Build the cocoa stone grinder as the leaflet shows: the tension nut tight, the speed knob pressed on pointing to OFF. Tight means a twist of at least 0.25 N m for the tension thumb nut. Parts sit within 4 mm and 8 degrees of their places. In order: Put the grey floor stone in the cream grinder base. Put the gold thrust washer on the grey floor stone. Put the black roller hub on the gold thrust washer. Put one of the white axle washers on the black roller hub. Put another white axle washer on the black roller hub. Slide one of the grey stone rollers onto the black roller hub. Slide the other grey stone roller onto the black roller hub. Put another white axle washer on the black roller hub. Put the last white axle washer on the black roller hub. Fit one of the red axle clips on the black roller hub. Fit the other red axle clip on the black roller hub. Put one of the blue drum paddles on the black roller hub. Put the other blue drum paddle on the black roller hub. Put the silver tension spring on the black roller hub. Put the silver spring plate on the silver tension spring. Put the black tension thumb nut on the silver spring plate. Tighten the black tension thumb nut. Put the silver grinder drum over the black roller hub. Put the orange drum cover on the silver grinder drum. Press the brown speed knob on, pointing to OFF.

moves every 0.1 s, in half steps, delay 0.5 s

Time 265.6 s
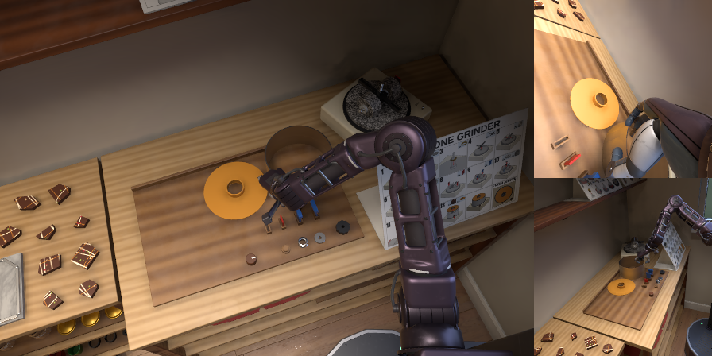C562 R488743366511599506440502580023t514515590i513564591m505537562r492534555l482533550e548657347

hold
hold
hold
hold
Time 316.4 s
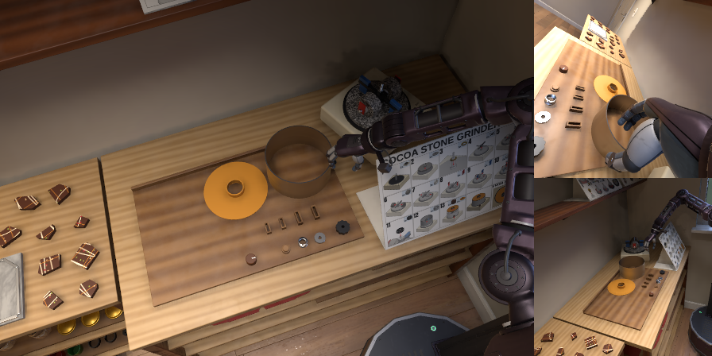C562 R532738381498600497404499526042t513512604i520567605m505567606r492534556l483533550e610658365

R460598456501486498500
R470602462501490498500
R478588470502492501500
R483570478502494501500
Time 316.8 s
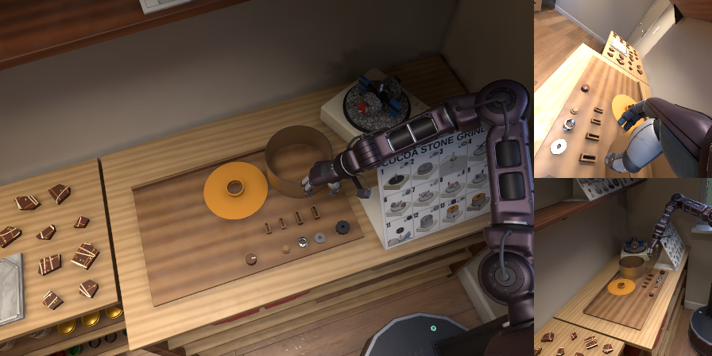C562 R517739365500600499401500510043t513512604i520567605m505567606r492534556l483533550e597665369

R490540487
hold
hold
hold
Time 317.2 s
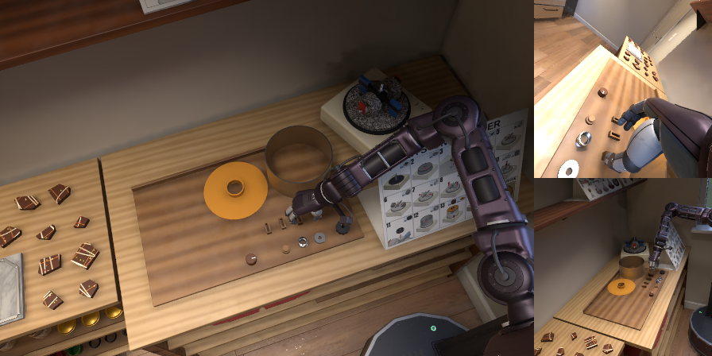C562 R506759353501600499400501497043t513512604i520567605m505567606r492534556l483533550e583678370

hold
hold
R502498501
hold
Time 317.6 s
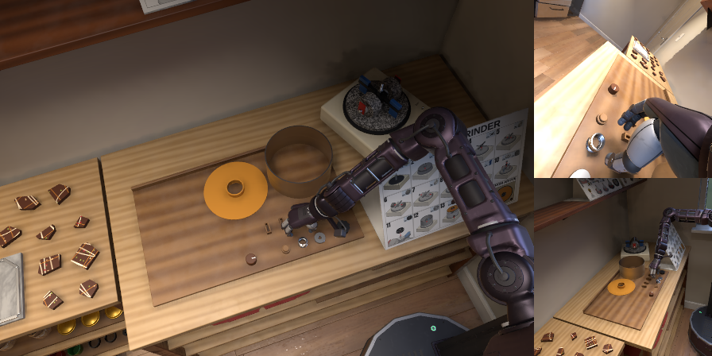C562 R504769350501600500400501495043t513512604i520567605m505567606r492534556l483533550e577684370

hold
hold
R504526480
R507550466500498500500
R506552470
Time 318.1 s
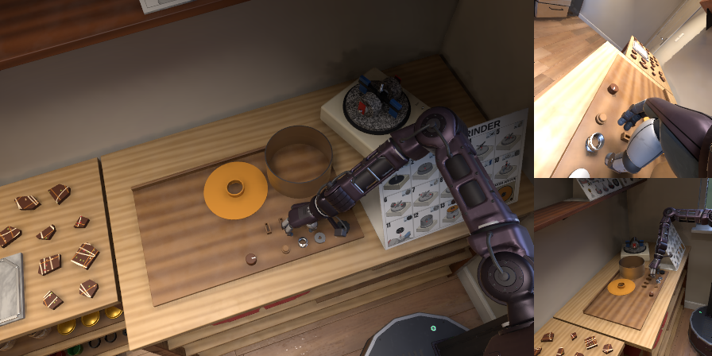C562 R504768351500600500400500495043t513512604i520567605m505567606r492534556l483533550e577683370

R502538486
R501522496
hold
hold
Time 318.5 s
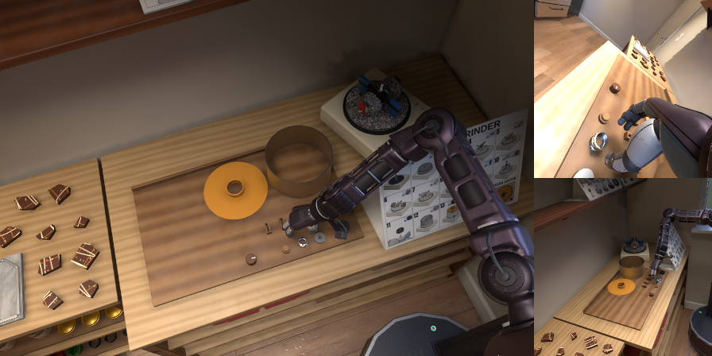C562 R505772349500600500400500495043t513512604i520567605m505567606r492534556l483533550e577684370

hold
Rt500505500i500495500m500494499
hold
Ri500495500
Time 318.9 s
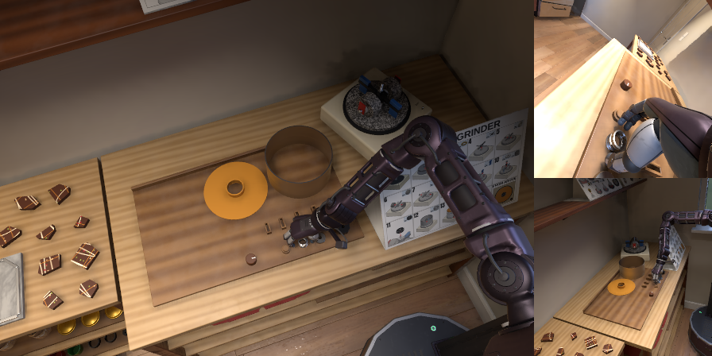C562 R505779346500600500400500494043t513512604i520567605m505567606r492534556l483533550e573688368

Rt500504500i500495500m500495500
Rt500504500i500495500
Ri500495500m500496500
Rt500504500i500495500m500495500
Rt500504500i500495500
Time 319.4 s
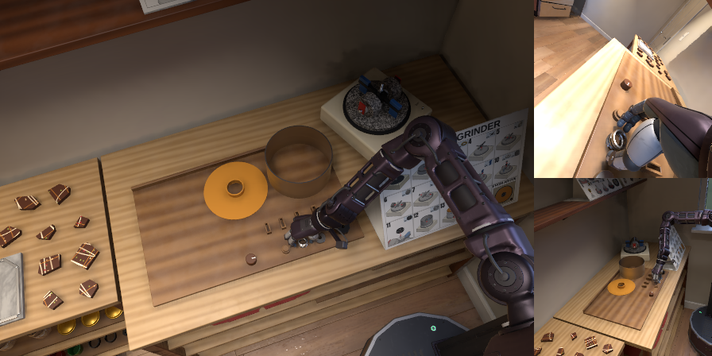C562 R505779346500600500400500494035t513515604i520563605m505562605r492534556l483533550e573688368

Rt500504500i500495500m500496500
Rt499500500i500499500m500499500
Rt500506499i499498499m500497499r500500499
Rt501512497i499495498m500495498r500500497l500500498
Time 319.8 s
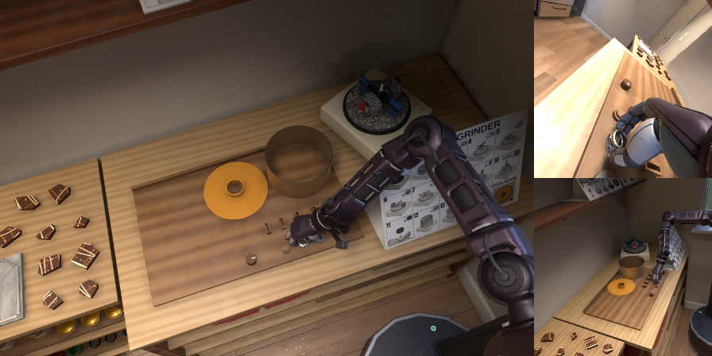C562 R505779346500600500400500494027t513519604i520558605m505558605r492534556l483533550e573688368

Rt501516496i499493498m500493497
hold
Rt501515496i499492498m500492497r500500498l501500498
Rr500500498
R499488497r500500498l500500498
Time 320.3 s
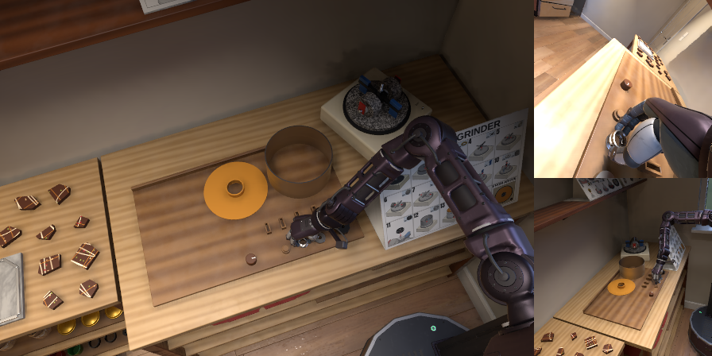C562 R505779346500600500400500494022t513520605i520554605m505556605r492534555l483533550e573688368

R499468497r500500498l500500498
R499454497
R501450498r500500498l500501498
R501460496
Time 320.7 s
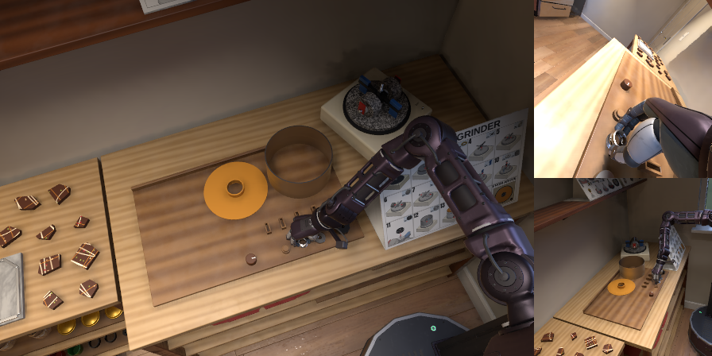C562 R505779346500600500400500494020t513522604i520554605m505555605r492534552l483533547e573688368

R501478496
Rr500501498l500501499
hold
hold
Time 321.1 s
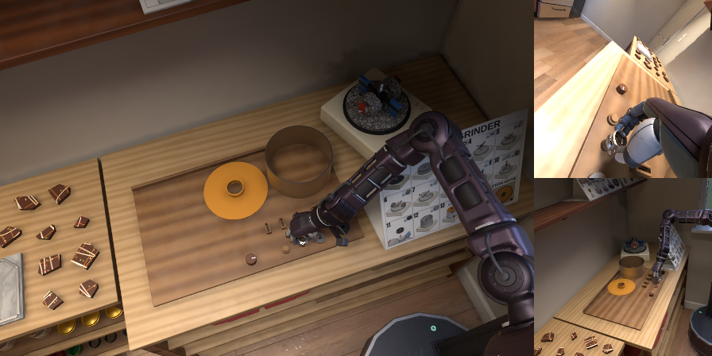C562 R505772346500600500400500494020t513522604i520553605m506555605r492534550l482533545e575686369

R513480520500510500500
R529460546500520500500
R542446567500528500500r500501499e562458506
R549440576500532500500
R552440579500534500500
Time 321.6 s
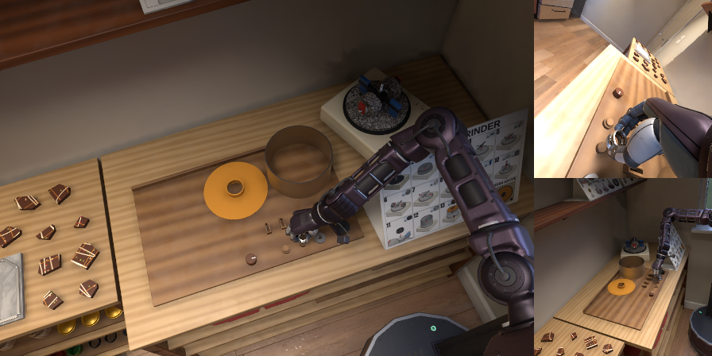C562 R505768346500600500400500494020t513522604i520553605m506555605r492534548l482535543e577684370

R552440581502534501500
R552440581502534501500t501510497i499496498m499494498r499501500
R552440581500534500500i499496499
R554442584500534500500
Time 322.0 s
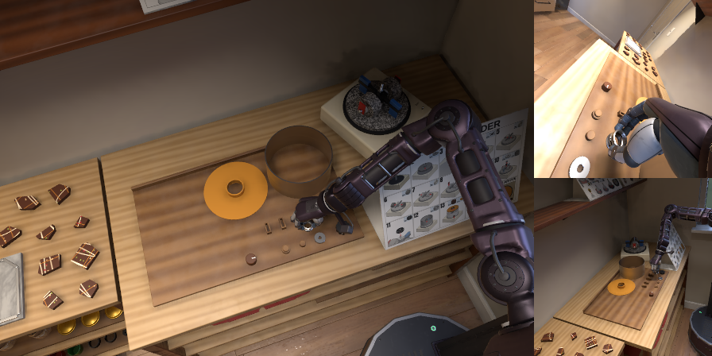C562 R510762355500600500400500506020t513522604i520553605m506555605r492535547l482535543e584678371

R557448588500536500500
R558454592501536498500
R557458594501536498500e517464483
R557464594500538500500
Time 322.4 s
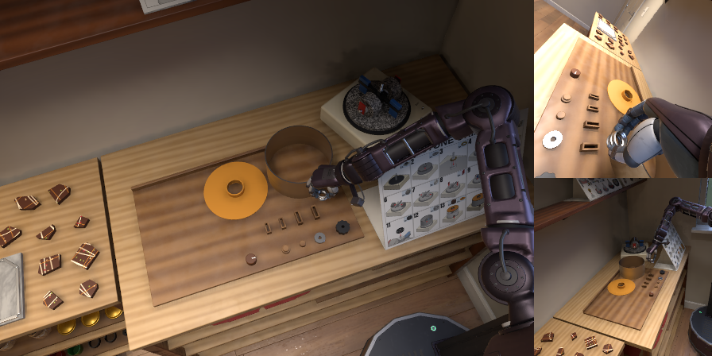C562 R520749372500600500404500529020t513522604i520553605m505555605r492535547l482535543e598667369

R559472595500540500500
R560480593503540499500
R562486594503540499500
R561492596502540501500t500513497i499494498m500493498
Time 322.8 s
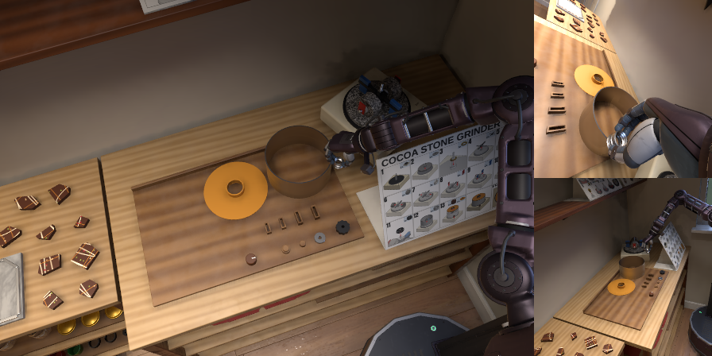C562 R532739390500600500415500553020t513522604i520553605m505555605r491536547l482535543e606657365

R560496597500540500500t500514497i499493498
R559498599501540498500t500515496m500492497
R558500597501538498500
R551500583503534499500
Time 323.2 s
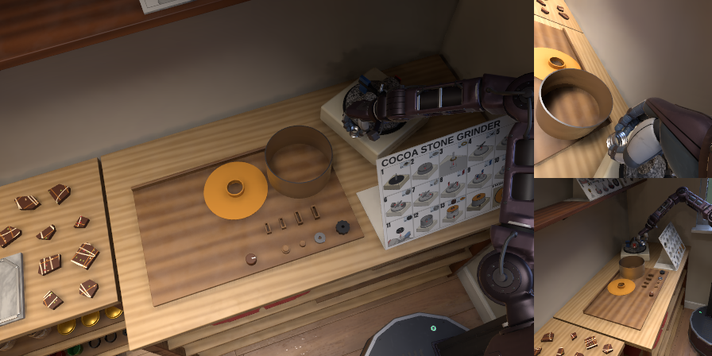C562 R542733408500600499430500571020t513522604i520553605m505555605r491536547l482535543e608653363

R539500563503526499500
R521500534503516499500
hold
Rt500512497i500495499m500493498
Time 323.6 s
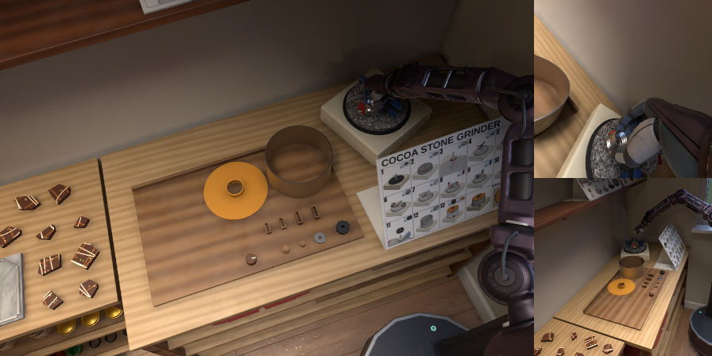C562 R554732428499600499453500588020t513522604i520553605m505555605r491536547l482535543e608658365

Rt500510498i500496499m500494498
hold
hold
hold
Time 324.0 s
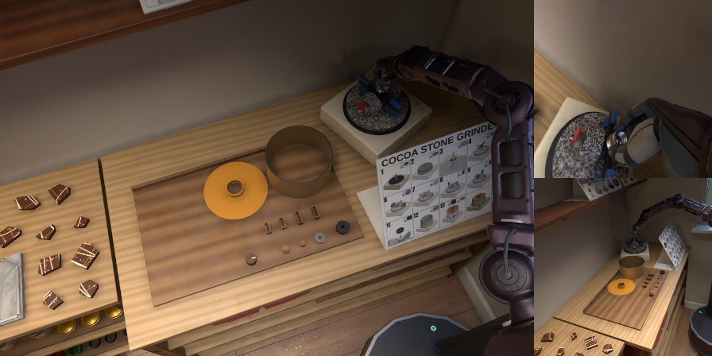C562 R564732445499600500473500596020t513522604i520553605m505555605r491536547l482535543e605665368

hold
hold
R508492523
R516488545
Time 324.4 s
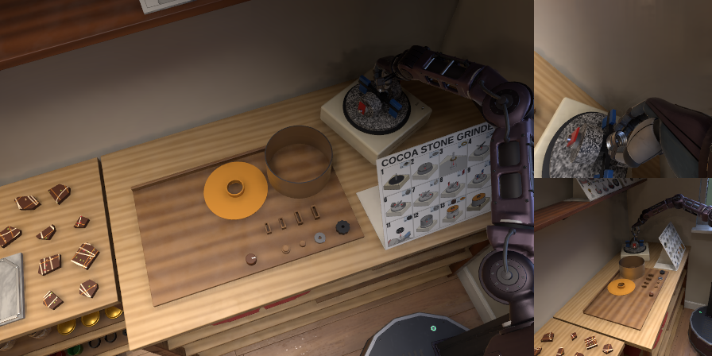C562 R564732445500600500474500597020t513522604i520553605m505555606r491536547l482535543e605665368

R513506538
R503530514t501512497i499495498m500493497
R498546499500500500500t501514496i499494498
R499548497t500510498i499496499m500494498
R499532497
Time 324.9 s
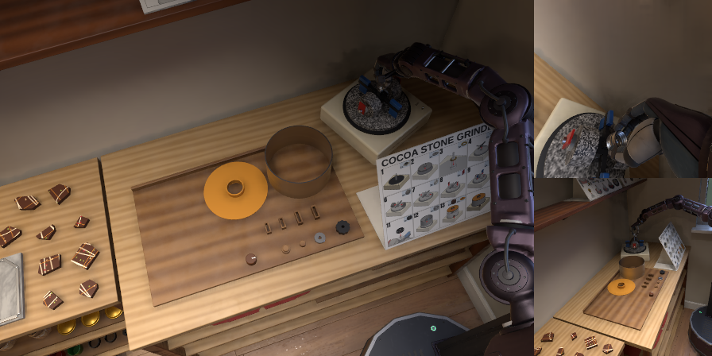C562 R565731448500600500474500597020t513522605i520553605m505555605r491536547l482535543e604667369

hold
Rt501511497
hold
hold
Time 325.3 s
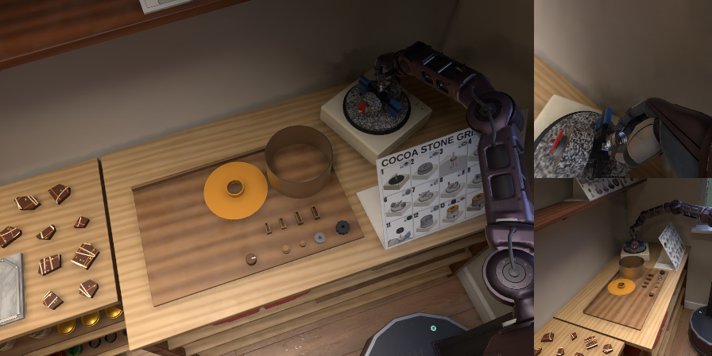C562 R567738452499600500474500596020t513522604i520553605m505555605r491536547l482535543e601675371

hold
hold
R498496495
hold
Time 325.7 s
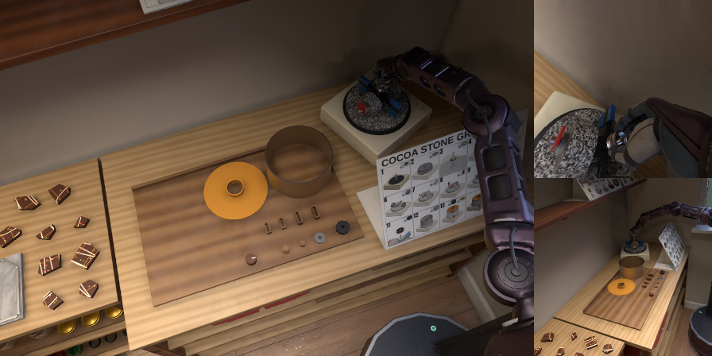C562 R567741452499600500474500596020t513522605i520553605m505555605r491536547l482535543e600678371

hold
hold
R502500494
R502502494
R501508496
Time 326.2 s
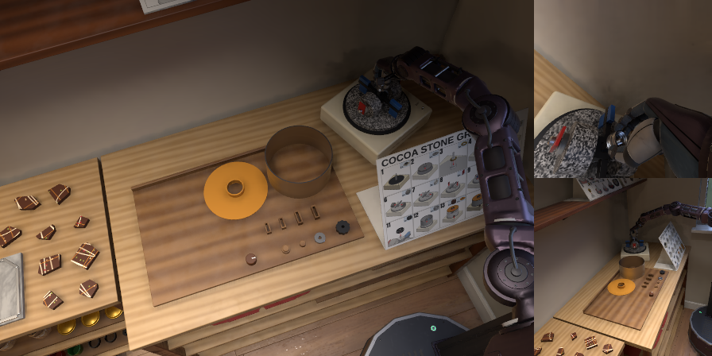C562 R567741452499600500474500597020t513522604i520553605m505555605r491536547l482535543e600678371

R500512496
hold
R498502495
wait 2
R499508497
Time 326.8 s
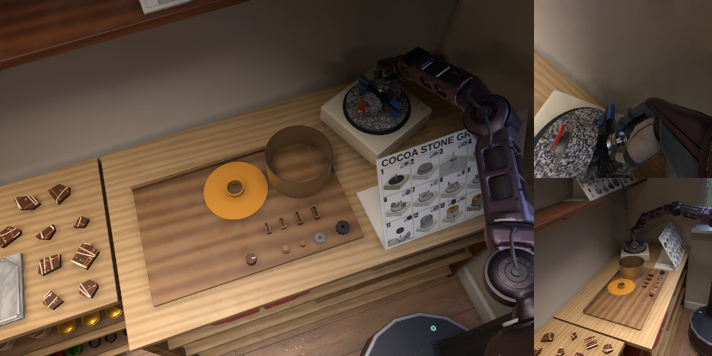C562 R567742452499600500474500597020t513522604i520553605m505555605r491536547l482535543e600678371

R499516497
R497514497
hold
hold
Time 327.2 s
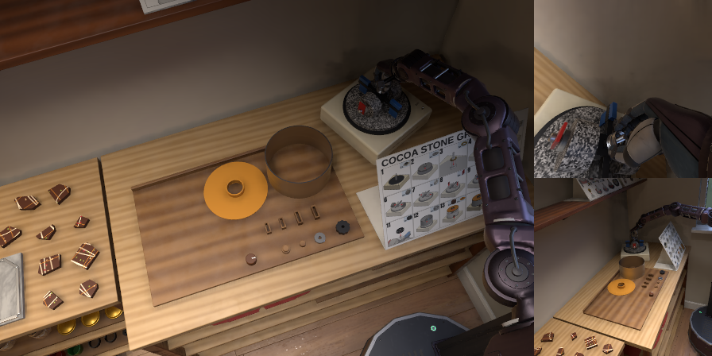C562 R567743452499600500474500597020t513522604i520553605m505555605r491536547l482535543e600679371

Rt499510498
hold
Rt500505499i500498499m500497499
Rt500501500i500501500m500501500
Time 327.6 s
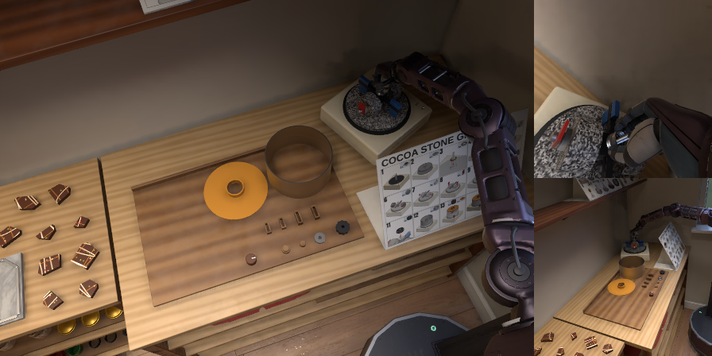C562 R567745452499600500474500597020t513522604i520553605m505555605r491536547l482535543e599681371

Rt500498500i500503500m500502500
Rt500496500i500504500m500504500
Rt500490500i500512500m500511500r500500501l500500501
Rt500490500i500512500r500500503l500499503
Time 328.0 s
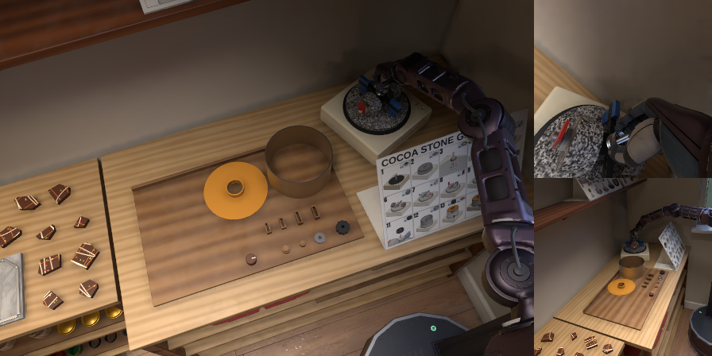C562 R567746452499600500474500597020t513521605i520553605m505555605r491536547l482535543e599681371

Rt500494500i500509500r500499503
Rr500498505l501498504
Rr500499503l501499503
Rt500501500r500501503l501499503
